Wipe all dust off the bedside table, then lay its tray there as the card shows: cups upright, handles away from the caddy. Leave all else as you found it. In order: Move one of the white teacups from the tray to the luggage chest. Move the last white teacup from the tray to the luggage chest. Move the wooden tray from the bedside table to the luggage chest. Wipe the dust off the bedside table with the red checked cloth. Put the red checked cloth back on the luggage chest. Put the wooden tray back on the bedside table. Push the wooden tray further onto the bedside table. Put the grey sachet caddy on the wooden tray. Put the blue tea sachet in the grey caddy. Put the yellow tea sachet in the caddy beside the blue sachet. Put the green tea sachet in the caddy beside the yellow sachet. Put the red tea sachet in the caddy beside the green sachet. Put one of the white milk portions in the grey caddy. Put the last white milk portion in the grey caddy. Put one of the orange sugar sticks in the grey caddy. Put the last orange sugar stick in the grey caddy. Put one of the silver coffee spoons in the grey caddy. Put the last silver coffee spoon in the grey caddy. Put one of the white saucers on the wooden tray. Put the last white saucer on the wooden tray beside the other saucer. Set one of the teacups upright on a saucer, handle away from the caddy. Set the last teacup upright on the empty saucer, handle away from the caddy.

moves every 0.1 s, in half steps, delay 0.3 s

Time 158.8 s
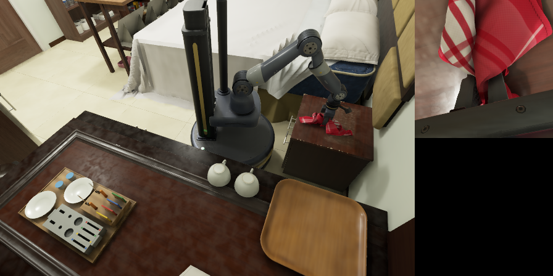C549 R656752484500600500457500410011e602628492

R556504609
R552502607
R553500602
R568502573
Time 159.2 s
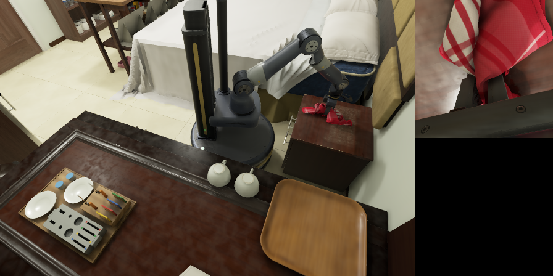C549 R666752506500600500457500410011e607633505

R576502532
R549500474
R510500427
R476502405
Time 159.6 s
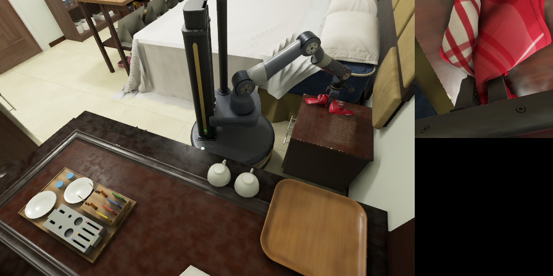C549 R679752525500600500457500410011e611643515

R457502400
R448504399
R447506400
R450504400
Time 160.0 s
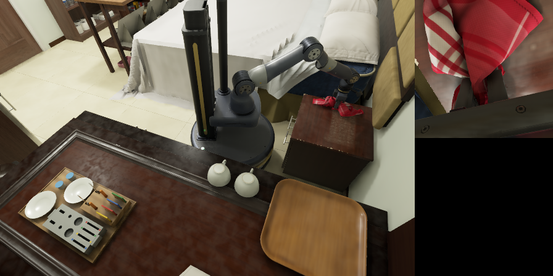C549 R682752510501600501457501410011e612642505

R450504400
R447504398
R444504395
R442502397
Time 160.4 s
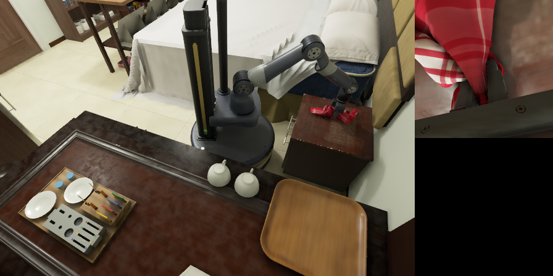C549 R673752491501600501457501410011e609637496

R443502400
R447502400
R456502402497500500500
R480502413495502494500
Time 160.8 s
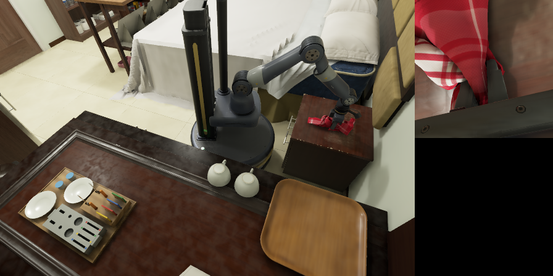C549 R661752469501600501457501410011e604633484

R508502429492504487500
R542500461487506480500
R565500494485508476500
R568500543490504483500
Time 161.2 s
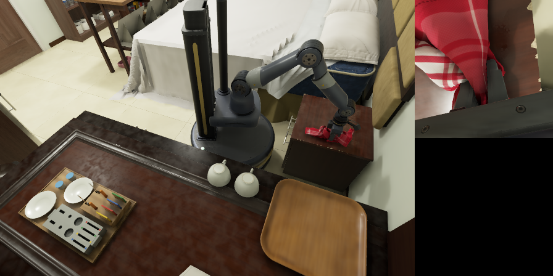C549 R653752448503600500456501410011e599631473

R558502576496500492500
R536502562
hold
hold
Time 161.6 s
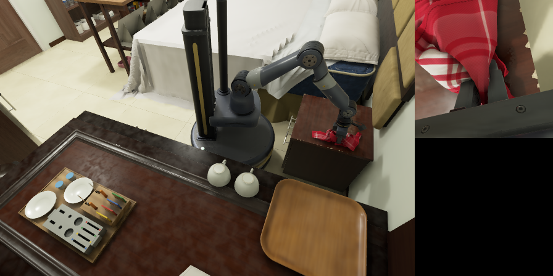C549 R665751449516598491453500412011e602633477

R502502504501500498500
hold
hold
R522502547
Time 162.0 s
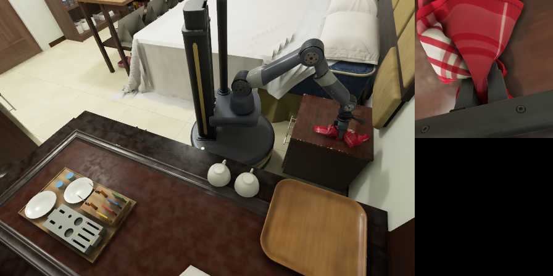C549 R668751454517598491453500412011e602633479

R543502590500498500500
R551502608498498499500
R553502612500498497500
R552500611501498498500
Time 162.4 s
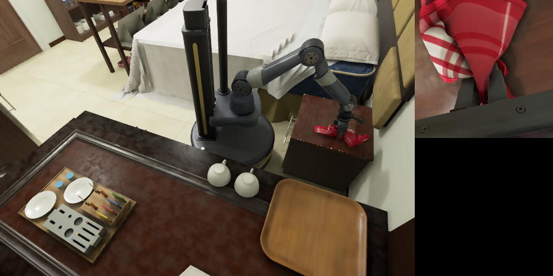C549 R669751457517598491453500412011e603633480

R550500610501498498500
R549502604501496498500
R552502604
R552502607
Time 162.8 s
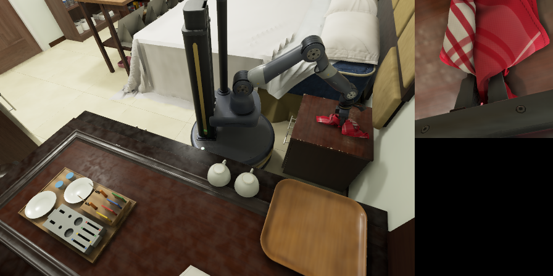C549 R680751480518598491454500411011e608636494

R551502608500498497500
R555500604498498496500
R561500588497498490500
R565500544493498480500
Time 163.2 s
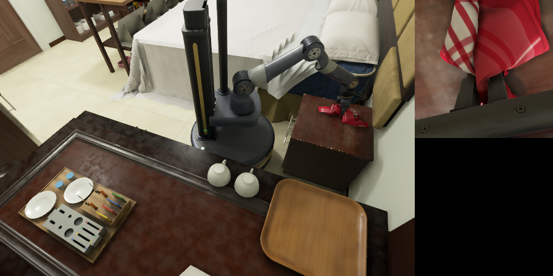C549 R690751502518598491455500410011e612643505

R562498494487498470500
R530498447489500474500
R494498415492502484500
R468502399496504492500
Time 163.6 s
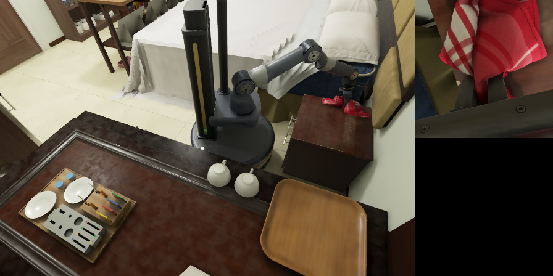C549 R703751518525596488457500410011e616652515

R457504398498504499500
R450504397500504503500
R446504395500506503500
R445502394
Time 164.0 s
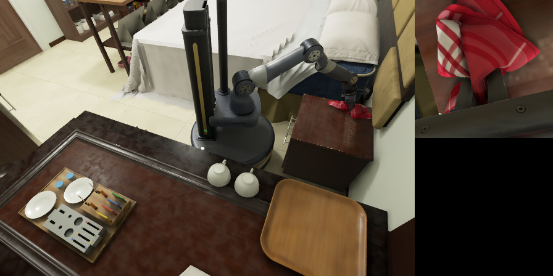C549 R704751503538591482455501410011e614647509

R448502396500504503500
R446502395500506503500
R447504398
R447504400500504500500
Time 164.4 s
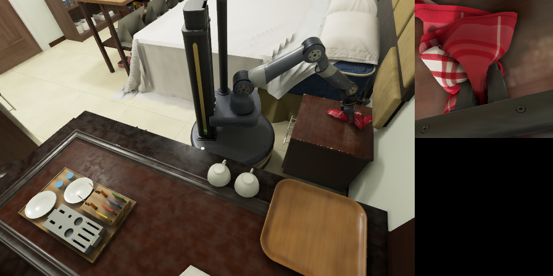C549 R694751480536591481453500412011e611640497

R448504399502504501500
R450504397500504503500
R456504399499506502500
R484502411493508492500
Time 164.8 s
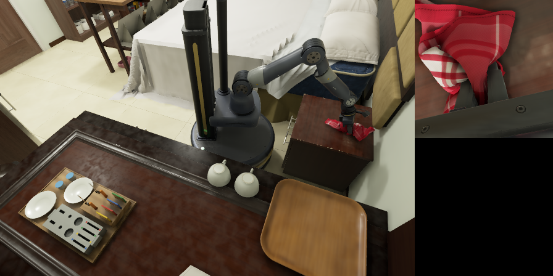C549 R683751458535592481450501413011e606636484

R518502429488510483500
R546502472484508478500
R562502517484504478500
R565500564491500486500
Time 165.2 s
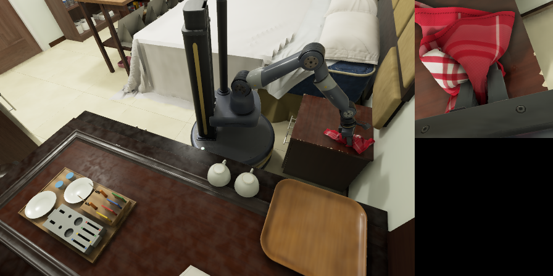C549 R676751436537590477446500416011e602636472

R559500592496496492500
R556502605498494496500
R557502608500494497500
R552502607500494497500
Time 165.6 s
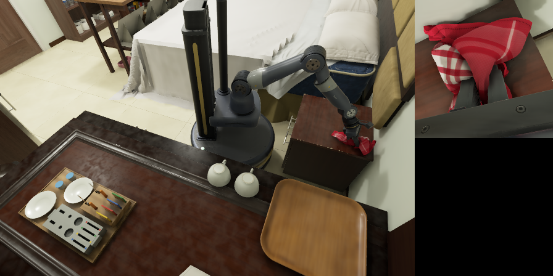C549 R686750439546583469444500417011e606639477

R550502610500494497500
R549504609500494497500
R550504607500494497500
R550504607500494497500
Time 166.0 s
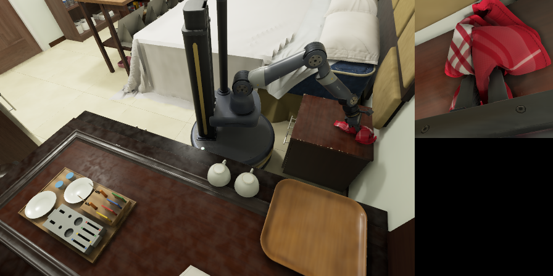C549 R698750461549581470448500415011e611642489

R550504607500494497500
R551504608500494497500
R551504606500494497500
R547504598500494497500
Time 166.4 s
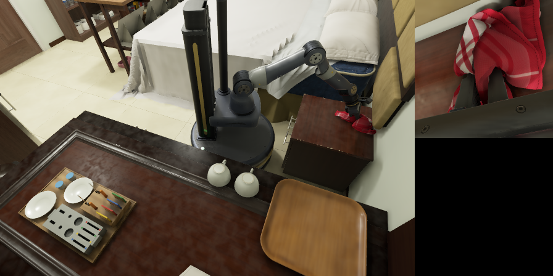C549 R708750483552580471451500413011e614647501

R542504587500494497500
R531504568
R520502547501496498500
R504488525502498501500
